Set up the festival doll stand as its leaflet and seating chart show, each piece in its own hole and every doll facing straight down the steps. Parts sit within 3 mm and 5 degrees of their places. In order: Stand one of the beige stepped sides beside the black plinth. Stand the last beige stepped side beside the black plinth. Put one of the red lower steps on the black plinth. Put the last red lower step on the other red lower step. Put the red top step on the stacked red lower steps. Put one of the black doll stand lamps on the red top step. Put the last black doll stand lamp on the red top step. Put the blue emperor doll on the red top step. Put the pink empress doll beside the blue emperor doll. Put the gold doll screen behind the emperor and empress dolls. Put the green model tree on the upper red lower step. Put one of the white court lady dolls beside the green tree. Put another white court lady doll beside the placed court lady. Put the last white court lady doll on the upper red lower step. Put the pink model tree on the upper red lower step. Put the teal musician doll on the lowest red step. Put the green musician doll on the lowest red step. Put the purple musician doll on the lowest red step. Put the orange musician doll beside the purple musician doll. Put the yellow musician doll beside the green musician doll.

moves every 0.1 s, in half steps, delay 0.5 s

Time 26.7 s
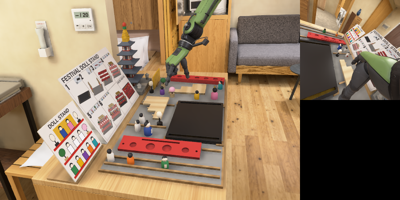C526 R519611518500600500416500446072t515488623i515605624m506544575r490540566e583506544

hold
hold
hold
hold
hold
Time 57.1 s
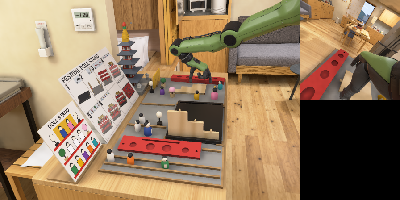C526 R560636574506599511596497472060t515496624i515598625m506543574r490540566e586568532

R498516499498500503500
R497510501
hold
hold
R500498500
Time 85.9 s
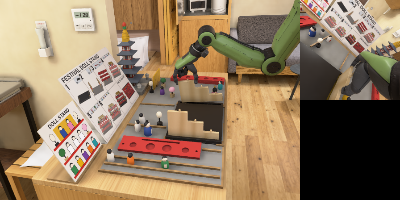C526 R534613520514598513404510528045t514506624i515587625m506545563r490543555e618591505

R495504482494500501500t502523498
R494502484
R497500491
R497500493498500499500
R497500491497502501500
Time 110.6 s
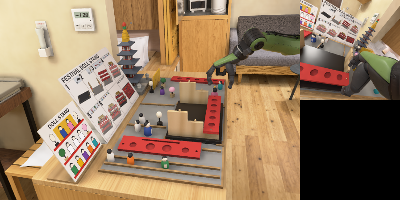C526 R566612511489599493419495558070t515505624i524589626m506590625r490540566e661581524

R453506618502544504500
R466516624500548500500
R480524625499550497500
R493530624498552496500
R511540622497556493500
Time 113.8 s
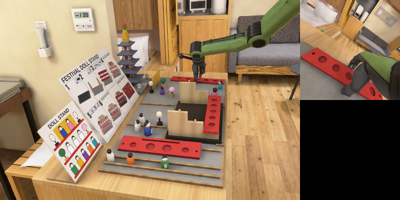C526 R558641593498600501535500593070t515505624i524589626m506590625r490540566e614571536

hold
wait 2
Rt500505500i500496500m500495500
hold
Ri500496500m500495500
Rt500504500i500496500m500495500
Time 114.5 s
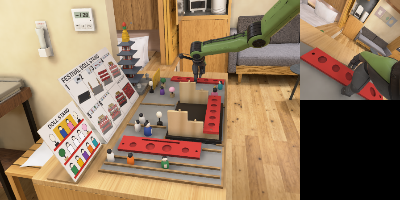C526 R558641593498600501535500594070t515505624i524589626m506590625r490540566e614571536

Rt500504500i500495500m500495500
Rt500504500i500495500m500495500
Rt500499500i500495500m500495500
Ri500495500m500495500
Ri500495500m501500500
Rt501515498i499494499m500494498r500500499
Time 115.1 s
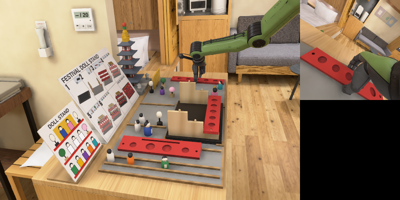C526 R558641593498600501535500594058t515510625i524583626m506583625r490540566e614571536

Rt502532494i499488498m500487496r500500497
Rt503544488i498482496m499481494
Rt503541488i498480495r500500497
Rt503542487i498477494m499478493r500500497
hold
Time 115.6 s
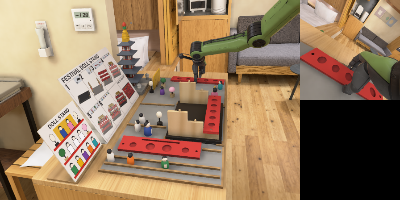C526 R558641593498600501535500594051t515511624i524576626m506577625r490540565e614571536

Rr500501497
hold
R497486498502500501500
R491462496504502501500i498478495r500501497
R472438488505494503500
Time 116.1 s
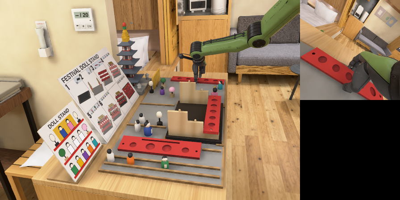C526 R558641593498600501535500594048t515514624i524577625m506577625r490540561e614571536

R445422474506478509500
R430416461508466513500
R428414453510458514500
R432416444511456515500
R439416434511454515500
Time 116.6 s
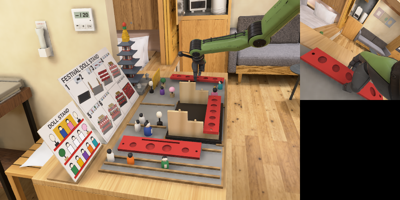C526 R557636593497600503536498593048t515514625i524576625m506576625r490542557e615571536

R450416424511454515500
R459416418513456513500
R467416410513456513500
R479422403514456512500
R492432395513454509500
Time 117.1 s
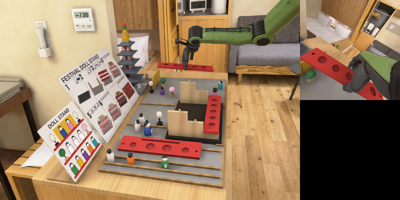C526 R540614582484598509504492600048t515514624i524576625m506576625r490542556e620570539

R504442389513452506500
R517458383512452504500
R532480383510452500500
R543508389508456491500
R553536398506462485500
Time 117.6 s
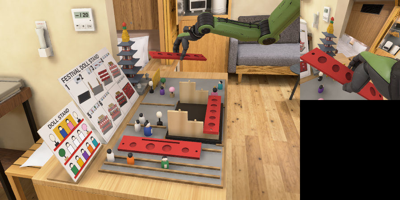C526 R531593560469594511467478592048t515514625i524576625m506576625r490542556e626570541

R557560413501468477500
R559580429499476473500
R558590440497480469500
R560590449496484471500
R555578455496486473500
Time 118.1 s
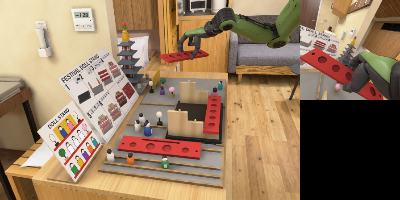C526 R538586531467594507433471568048t515514625i524576625m506576625r490542556e635574538

R545562463496490478500
R530542474497492486500
R513520487
R503506495499500497500
R498500499
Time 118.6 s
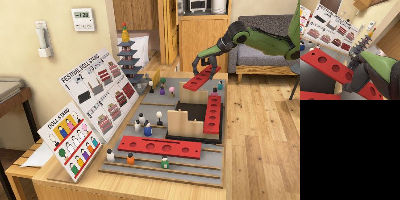C526 R554607515489599501416490553048t515514625i524576625m506576625r490542556e647584524

hold
hold
B500500504
B500500518
B500500537
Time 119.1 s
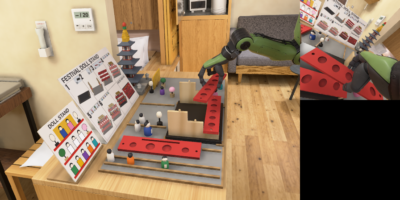C526 R559614511498600499413498550048t515514625i524576625m506576625r490542556e651586517

R498500496 B500500553
R498500496500498500500 B500500561
B500500560
B500500550
B500500534
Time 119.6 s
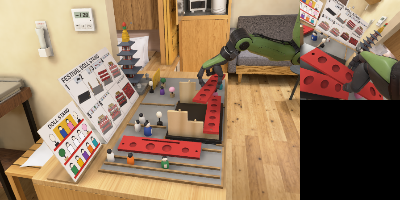C526 R557614508498600499412498547048t515514625i524576625m506576625r490542556e650587517

R502498501
R502498501t505542487m500480494r500501500
hold
R502500501
hold
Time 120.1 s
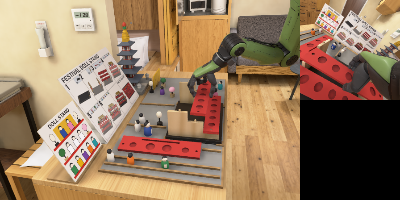C526 R545614486498600499404498528048t515514625i524576625m506576625r490542556e633587514

hold
hold
R500508500
R499514497
R499514497
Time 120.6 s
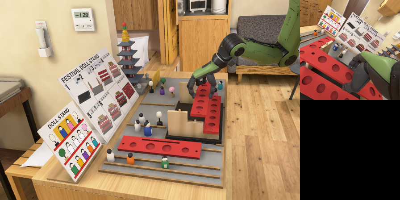C526 R545614486498600499404498527048t515514625i524576625m507576625r490543556e633587514

R501508498500498500500
hold
hold
hold
hold
hold
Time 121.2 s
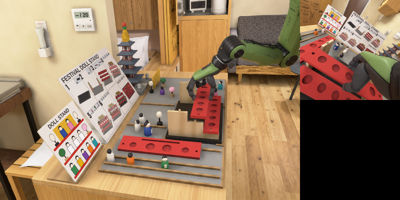C526 R545616486498600498404499527048t516514625i524576625m507576625r490543556e634587513

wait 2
R497500501
R493500500
R488500499501500498500
R487500498
R488500499
R493502500
R497502501501500498500
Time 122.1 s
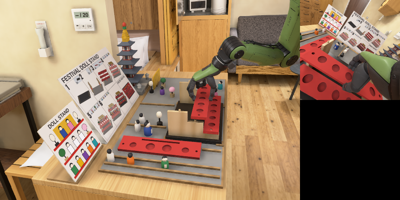C526 R545616486498600499404499526048t516514625i524576625m507576625r490543556e634587513

R500504500
R500504500
R501504498
hold
R501506498
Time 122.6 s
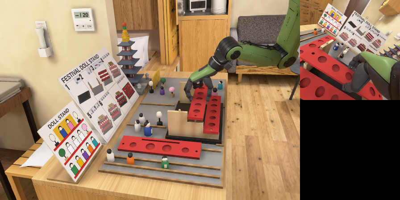C526 R542617486499600499404499527048t516514625i524576625m507576625r490543556e631588512

R500510500498500499500
R500512500
R500512500
R500500500500500500500
hold
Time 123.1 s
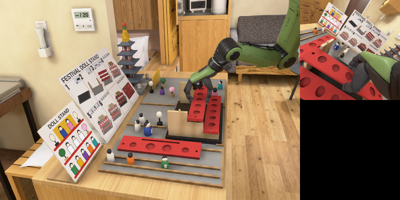C526 R542618486500600500404500526048t516514625i524576625m507576625r490543556e631588511

hold
hold
hold
hold
R497492501
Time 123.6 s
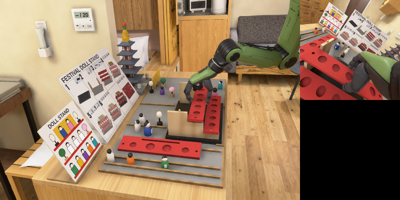C526 R542618486500600499404500526048t516514625i524576625m507576625r490543556e632588511

R498486499
R498486499
R498494499500500500500
hold
hold
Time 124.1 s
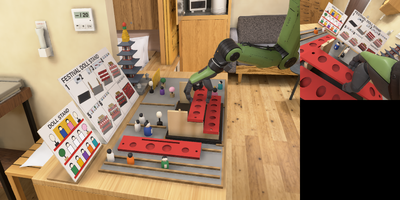C526 R542618486500600499404500526048t516514625i524576625m507576625r490543556e632588511

hold
R502500501
R504502505502498501500t503542487
R505504506
R505504503
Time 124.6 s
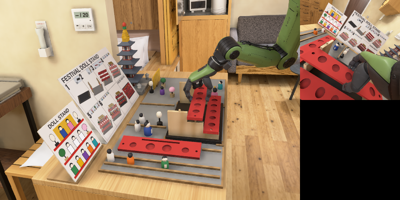C526 R542617486500600499404500527048t516514625i524576625m507576625r490543556e630588511

R502504501
R500504500
R500506500
R501508498
R501510498498500499500
R501512498
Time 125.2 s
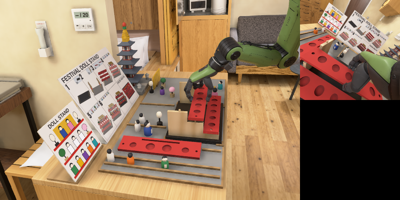C526 R543617487499600500403499526048t515514625i524576625m507576625r490543556e632587512

R500512500
hold
R500500500
hold
hold
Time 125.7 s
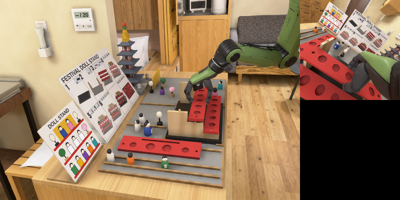C526 R543620486499600499403500526048t515514625i524576625m507577625r490543556e632588512

hold
hold
hold
R499490502502500501500
R500480500
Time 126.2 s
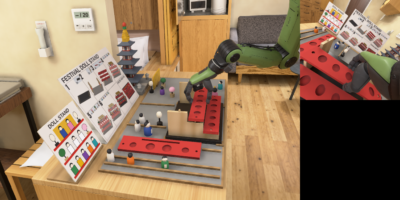C526 R543620486500600499403500526048t515514625i524576625m507577625r490543556e632588511

R498482499
hold
R500498500
hold
hold
hold
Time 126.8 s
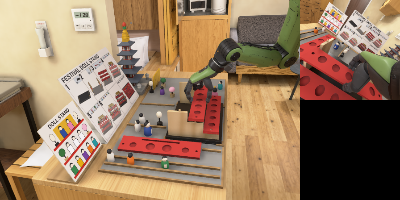C526 R543617486499600500403499526048t515514625i524576625m507577625r490543556e632587512

R500500500499502497500
R497502501
R497504501
R500504500
R501504498
R501506498
R500508500
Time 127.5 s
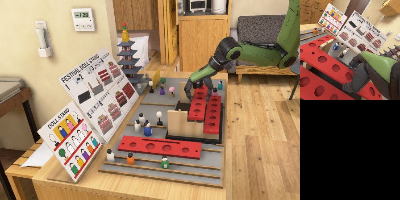C526 R542617487500600500404500527048t515514625i524576625m507577625r490543556e631588512

R500510500498502499500
R500512500
R500510500
R503508499
hold
